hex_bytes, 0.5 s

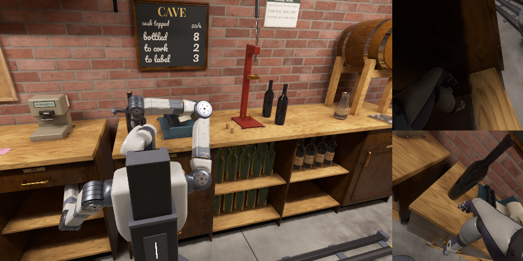R -312 473 1042, 0 100 0, -25 0 97, 96, tips 15 -12 123, 21 106 124, 4 106 125, -13 107 122, -28 104 102. L -679 1023 1145, -1 100 -1, -81 -1 -58, 18, tips 15 -24 125, 15 -70 126, 6 -44 74, -10 -40 66, -21 -39 59. Base. Camera 1480, 0 39 92, 100 -1 0

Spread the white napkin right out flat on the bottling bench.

8008008008008008000008008008008008008008008008008008008008008008007F68078C580D7FA800D02800800800800800800800800800800800800800800800800800800
